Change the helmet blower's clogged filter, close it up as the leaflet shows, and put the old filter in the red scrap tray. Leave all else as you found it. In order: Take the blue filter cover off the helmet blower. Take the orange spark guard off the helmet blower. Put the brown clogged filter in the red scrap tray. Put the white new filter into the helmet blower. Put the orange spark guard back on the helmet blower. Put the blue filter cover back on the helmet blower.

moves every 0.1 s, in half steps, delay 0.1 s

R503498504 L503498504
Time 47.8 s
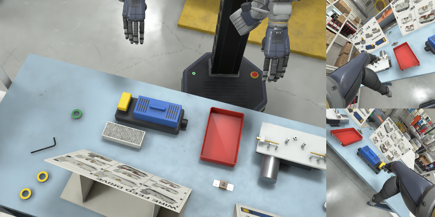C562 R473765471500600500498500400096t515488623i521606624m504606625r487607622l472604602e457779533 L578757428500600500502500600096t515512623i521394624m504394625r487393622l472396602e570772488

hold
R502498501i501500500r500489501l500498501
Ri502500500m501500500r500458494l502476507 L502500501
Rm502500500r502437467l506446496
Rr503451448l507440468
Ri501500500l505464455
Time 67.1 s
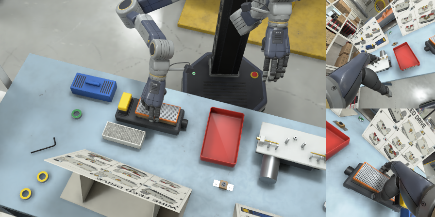C562 R490806411501600500475500403073t515503624i523590625m506591626r490540566l478539560e461780502 L578757427500600500502500600096t515512623i521394624m504394625r487393622l472396602e570772488

Rt500504500i500495500m500495500
Rt500504500i501500500m500495500
Rt500504500i500501500m500500499
Rt500499500i500499500m500500499
Rt500506500i500495500m500496499r500500499l501500499
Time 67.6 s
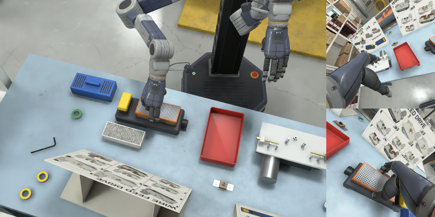C562 R490806410501600500475500403065t515507624i524588625m506587625r490540566l478539560e461780502 L578757427500600500502500600096t515512623i521394624m504394625r487393622l472396602e570772488

Rt501513499i499492500m500492499r500500497l501500497
Rt501518499i499490500m500490499
Rr500500497l501500497
Rt501518499i499489500m500490499r500500497
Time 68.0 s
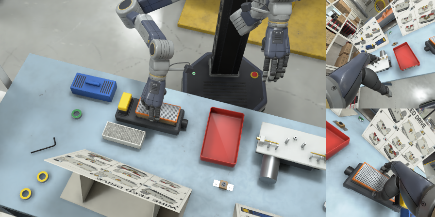C562 R490806410501600500475500403062t515509624i524586625m507586625r490540564l479539557e461780502 L578757427500600500502500600096t515512623i521394624m504394625r487393622l472396602e570772488

Rr500500497l500500498
Rr500500497l500500498
hold
Rr500501497l500501498
hold
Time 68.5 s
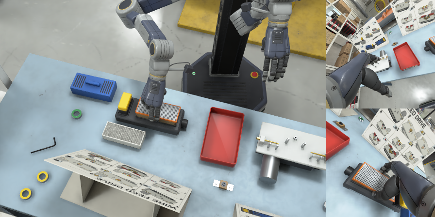C562 R490806410501600500475500403062t515509625i524585626m507586625r490540560l479539554e461780502 L578757427500600500502500600096t515512623i521394624m504394625r487393622l472396602e570772488

R501494503
R501492503i500490499r500501498l500501498
R502492501
R504490502
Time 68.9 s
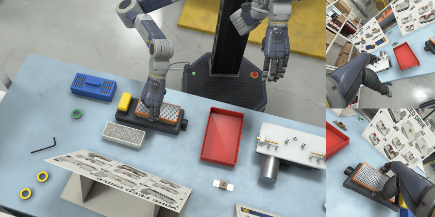C562 R489806410501600500475500403062t515508625i524585626m507585625r490541557l478541552e461779502 L578757427500600500502500600096t515512623i521394624m504394625r487393622l472396602e570772488

R504490502r499502499
R502488501
R499488502
R501490503
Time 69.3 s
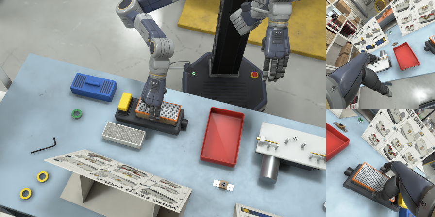C562 R490804410501600500475500403062t515508625i524585625m507585625r490543556l478541551e461778502 L578757427500600500502500600096t515512623i521394624m504394625r487393622l472396602e570772488

R501492503
R503494504
hold
hold
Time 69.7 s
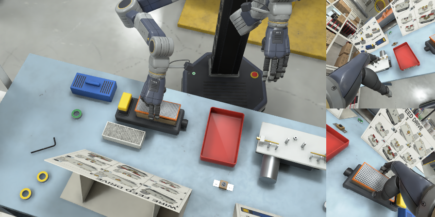C562 R490802411501600500475500403062t515508625i524585625m507585625r490543556l478541551e461778502 L578757427500600500502500600096t515512623i521394624m504394625r487393622l472396602e570772488

hold
R502492501
R502486501
R504480502
R503474499
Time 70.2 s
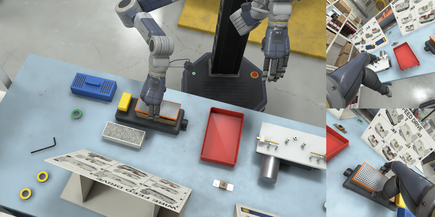C562 R489801410501600500475500403062t515508625i524585625m507585625r490543556l478541551e461777501 L578757427500600500502500600096t515512623i521394624m504394625r487393622l472396602e570772488

R506470487e501476480
R510474474
R516484461
R519492451
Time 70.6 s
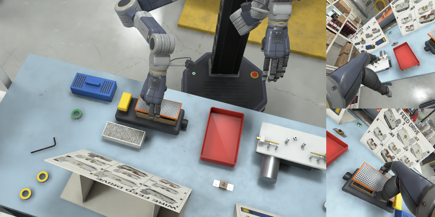C562 R490796407501600500475500403062t515508625i524585625m507585625r490543556l478541551e461773497 L578757427500600500502500600096t515512623i521394624m504394625r487393622l472396602e570772488

R521498441
R523500438e528482447
R524502436
R527502435
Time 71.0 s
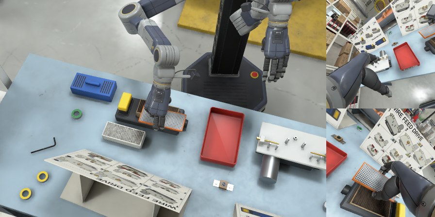C562 R495795394501600501475501403062t515508625i524585625m507585625r490543556l478541551e466769486 L578757427500600500502500600096t515512623i521394624m504394625r487393622l472396602e570772488

R527502435
R525506439
R521516448
R515526459
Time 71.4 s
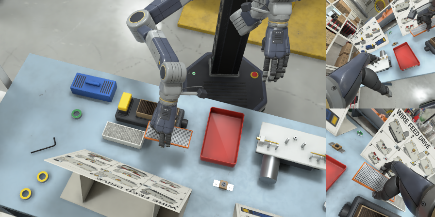C562 R500797380501600501475501403062t515508625i524585625m507585625r490543556l478541551e476767474 L578757427500600500502500600096t515512623i521394624m504394625r487393622l472396602e570772488

R510538474e519508484
R506544487
R501542498
R501540503
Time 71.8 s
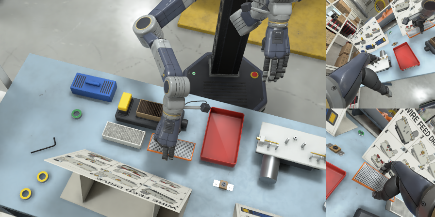C562 R502805372501600501475501403062t515508625i524585625m507585625r490543556l478541551e480769470 L578757427500600500502500600096t515512623i521394624m504394625r487393622l472396602e570772488

R503538504
R505536504
R503532504
R500528504
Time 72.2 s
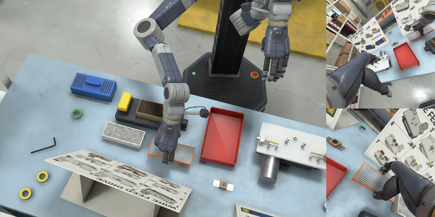C562 R503814373501600500475500403062t515508625i524585625m507585625r490543556l478541551e481774471 L578757427500600500502500600096t515512623i521394624m504394625r487393622l472396602e570772488

R498524504
R499522502
R501516503
R503512504e503500499
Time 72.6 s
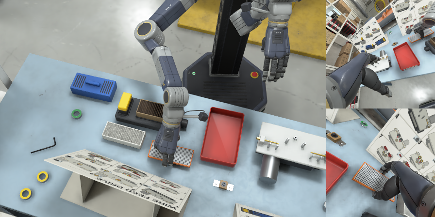C562 R502820373501600500475500403062t515508625i524585625m507585625r490543556l478541551e481777472 L578757427500600500502500600096t515512623i521394624m504394625r487393622l472396602e570772488

R503508504
R501506503
hold
hold
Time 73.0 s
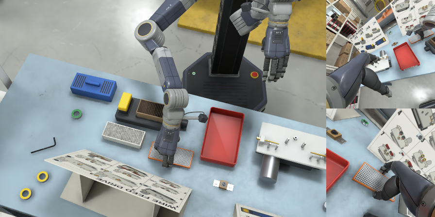C562 R502823373501600500475500403062t515508625i524585625m507585625r490543556l478541551e481778473 L578757427500600500502500600096t515512623i521394624m504394625r487393622l472396602e570772488

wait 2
R502498501t501514499i499493500m499493499
Rt500505500i500498500m500498500
Rt500499500i500501500m500501500
Rt500498500i500502500m500502500
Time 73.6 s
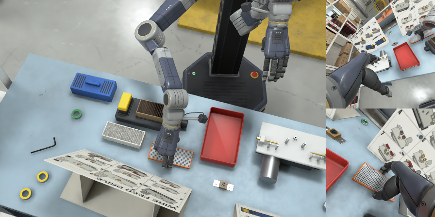C562 R502823373501600500475500403063t515507625i524585625m507586625r490543556l478541551e481778473 L578757427500600500502500600096t515512623i521394624m504394625r487393622l472396602e570772488

Rt500497500i500503500m500503500
Rt500496500i500504500m500504500
Rt500494500i500507500m500506500r500498504l500500503
Rt500496500m500505500r500499504l500499503
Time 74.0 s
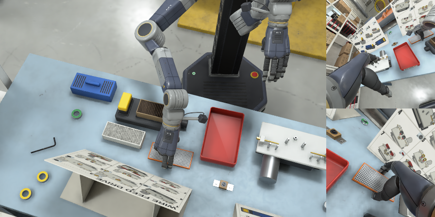C562 R502823373501600500475500403072t515503625i524590625m507590625r490543556l478541551e481778473 L578757427500600500502500600096t515512623i521394624m504394625r487393622l472396602e570772488

Rr500498506l501498506
Rr500500504
Rr500500503l500500503
Rr500500502l500500502
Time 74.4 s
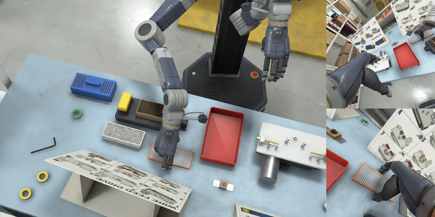C562 R502823373501600500475500403079t515500625i524594625m507594625r490541563l479539557e481778473 L578757427500600500502500600096t515512623i521394624m504394625r487393622l472396602e570772488

Rr500500502
Rr500500502
Rl500500501
Rr500499501
R501492503
R501484503
R501474503
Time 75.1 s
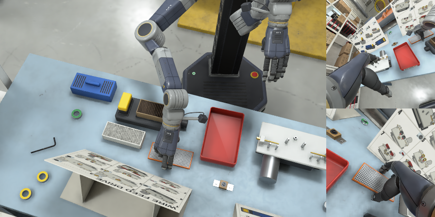C562 R502823373501600500475500403079t515500625i524594625m507594625r490540566l478539559e481778473 L578757427500600500502500600096t515512623i521394624m504394625r487393622l472396602e570772488

R503466504
R503456504
R503446504
R502436501e498466490
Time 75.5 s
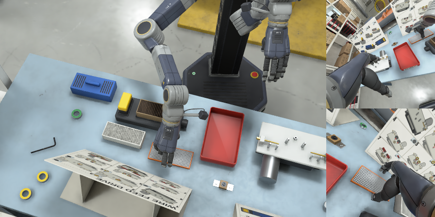C562 R502816373501600500475500403079t515500625i524594625m507594625r490540566l478539560e480775472 L578757427500600500502500600096t515512623i521394624m504394625r487393622l472396602e570772488

R500428500
R497422507
R495424520
R488444543e472478522
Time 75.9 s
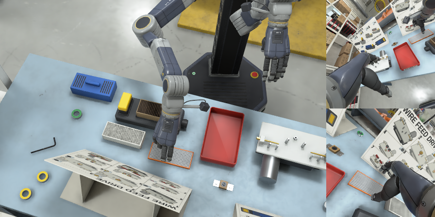C562 R501801373501600500475500403079t515500625i524594625m507594625r490540566l478539560e480767471 L578757427500600500502500600096t515512623i521394624m504394625r487393622l472396602e570772488

R484466566
R481486577
R482498580
R482502575e462516555
